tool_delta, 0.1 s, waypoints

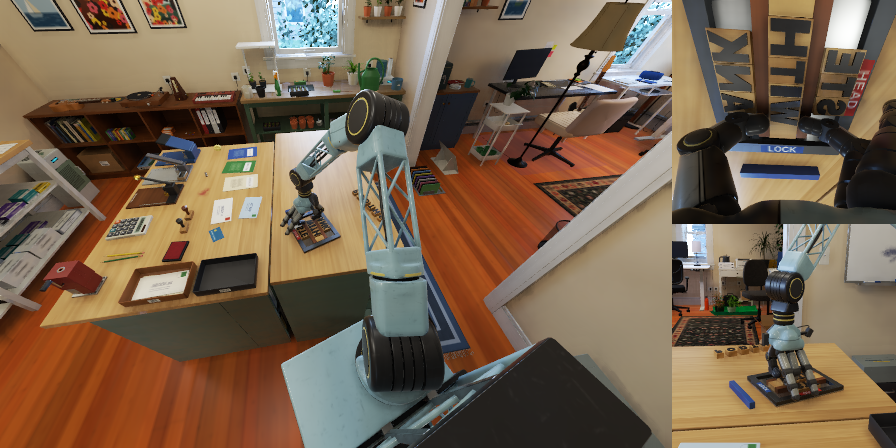R -137 820 775, 0 100 0, -87 0 -50, 35, tips 0 -30 158, 30 124 157, 0 28 160, -30 125 157. Camera 845, 0 74 68, 100 0 0

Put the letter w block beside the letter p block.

R500500499500500500493t500504500i500500501m500497500r500500500
